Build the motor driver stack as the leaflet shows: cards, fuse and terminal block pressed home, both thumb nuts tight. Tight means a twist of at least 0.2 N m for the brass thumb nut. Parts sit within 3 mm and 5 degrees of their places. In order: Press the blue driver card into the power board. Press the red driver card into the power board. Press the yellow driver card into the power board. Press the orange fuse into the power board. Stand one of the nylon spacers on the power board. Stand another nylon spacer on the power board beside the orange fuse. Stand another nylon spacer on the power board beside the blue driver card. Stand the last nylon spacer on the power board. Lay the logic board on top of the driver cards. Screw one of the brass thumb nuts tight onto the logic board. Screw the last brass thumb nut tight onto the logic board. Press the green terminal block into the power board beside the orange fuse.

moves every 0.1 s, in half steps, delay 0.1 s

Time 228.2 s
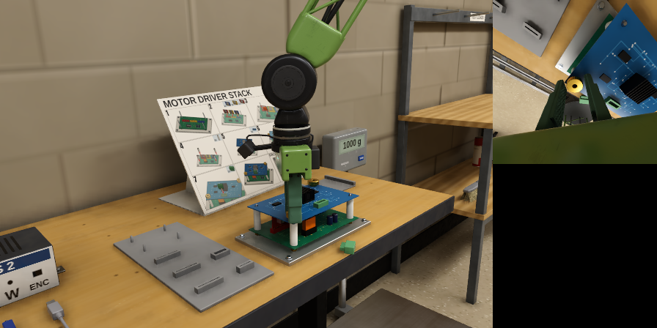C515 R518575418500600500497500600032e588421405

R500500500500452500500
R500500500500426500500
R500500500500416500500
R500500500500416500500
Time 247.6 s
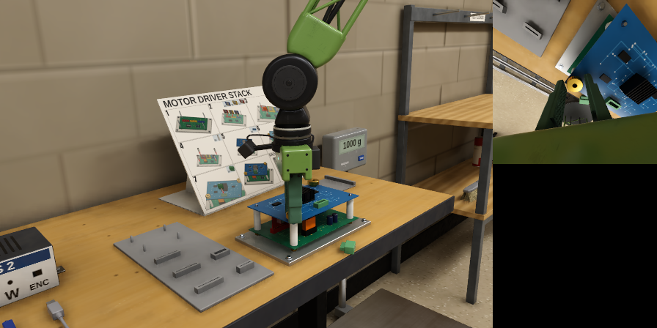C515 R517575418500600500497500600032e588421405

R500486500
R500476500500494500500
R503472500501488502500
R507474500502478506500
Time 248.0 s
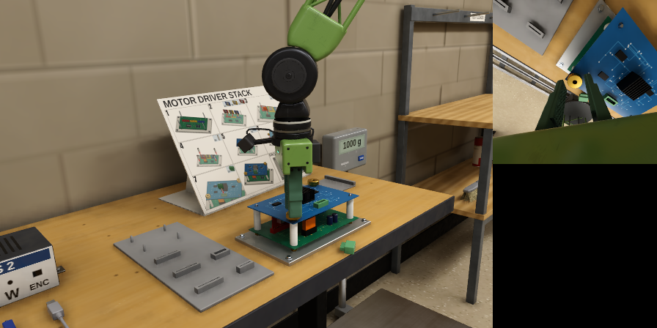C515 R518571418499600500493500600032e590418405

R512480499503466510503
R517492500504452512503
R520500501506442515500
R523508501509438516500
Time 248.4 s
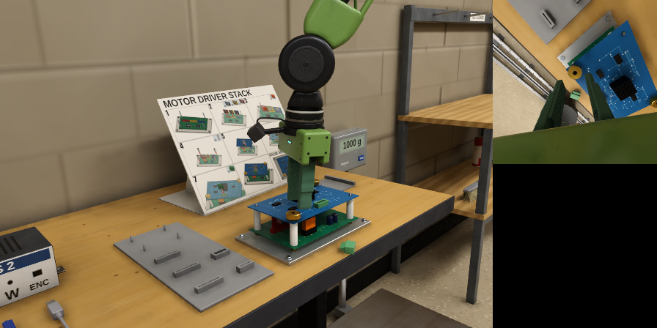C515 R521568418490599501461495592035e595412404

R523510501512436516500
R522510499514434517500
R523510501517436517503
R523512501520438515500
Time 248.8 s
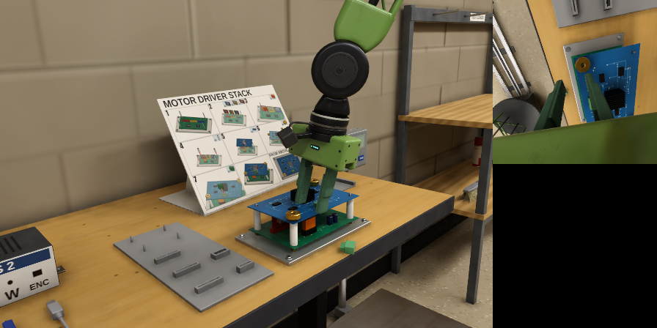C515 R526570418476597503425479562035e598409405

R520512501521440512500
R519510499523440511500
R523510501525442511500
R523510501527446510500
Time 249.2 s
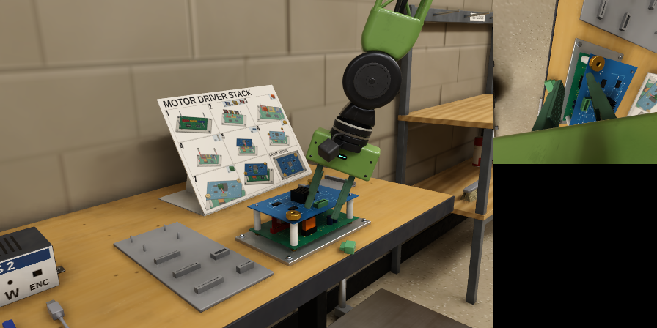C515 R530573418465594507409465520038e599408405

R518510502526452509500
R518510502527452508503
R520510501531448505500
R520510501533446506500
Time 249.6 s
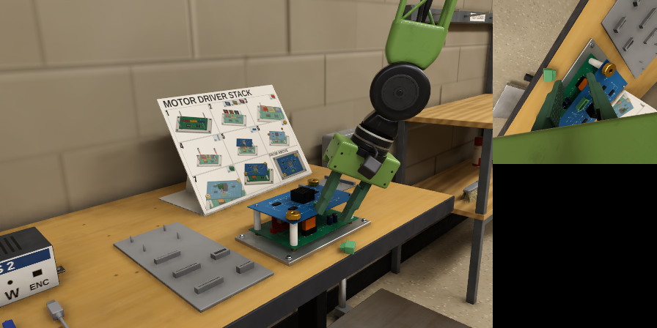C515 R534575418457589511411460478041e599409404

R523510501538444505500
R523512501542442504500
R524512500547440504500
R523512501548440502500
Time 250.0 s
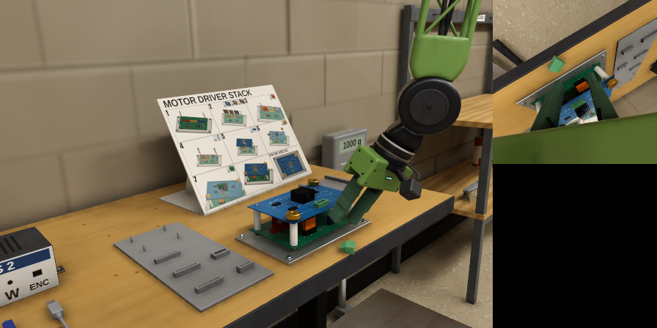C515 R539577419448583517432471433041e596411403

R523512501547446501500
R518514502542454500500
R511516502533466498500
R504516502520480498500
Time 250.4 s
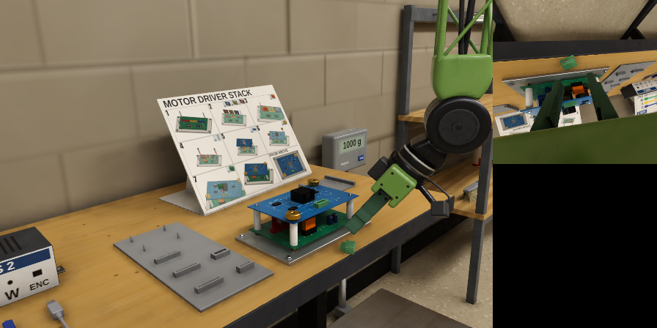C515 R543580419441577522460496409041e592416403

R500516500510490500500
R498512501
R498508501
hold
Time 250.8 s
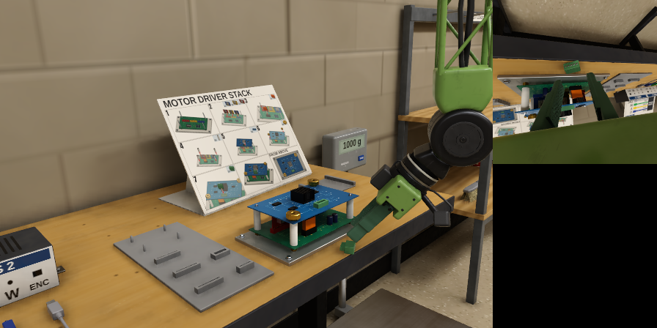C515 R543582419440576523464500407041e589419403

hold
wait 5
R497510502
R493520505
R491528504
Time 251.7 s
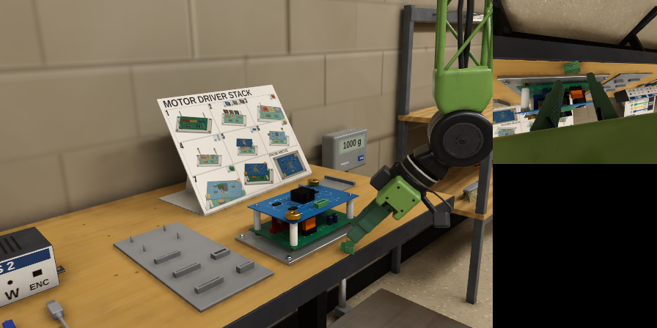C515 R542584419440576523464500407041e588421404

R491528504502500499500
R492524503
R494516502
hold
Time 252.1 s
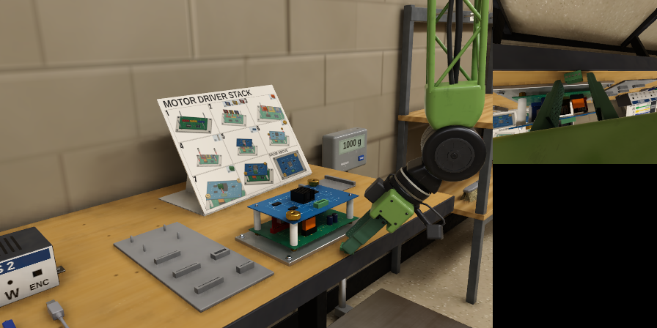C515 R541589420440577524464500407041e584425404

hold
R500500500500498500460
hold
hold
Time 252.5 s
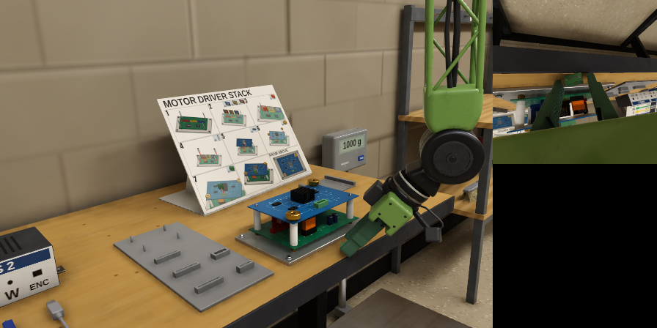C515 R540590420440577523465500407035e584426405

hold
hold
hold
R500492500
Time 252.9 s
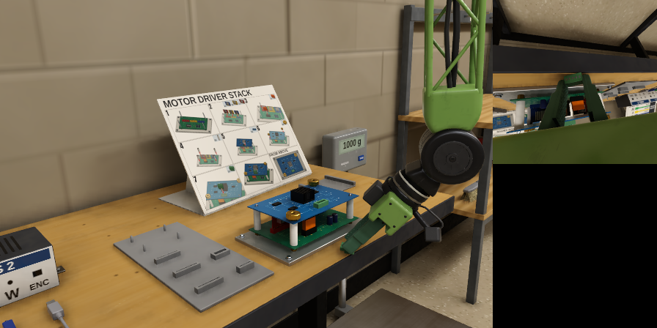C515 R540590420440577523465500406027e584426405

R500482500
R500464500
R500450500
R500438500498496497500
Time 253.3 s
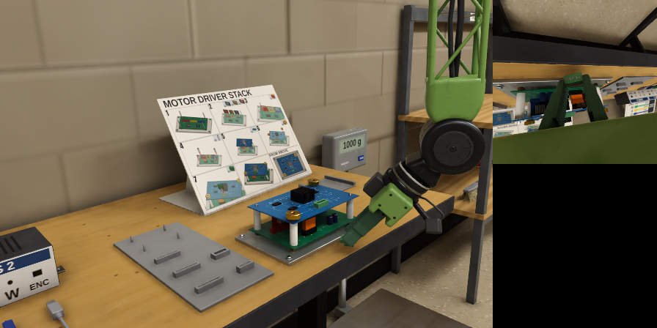C515 R540583420440577523465500406027e589419404

R497434500498488494500
R493444500500474490500
R493460500502460486500
R492478506506452481500
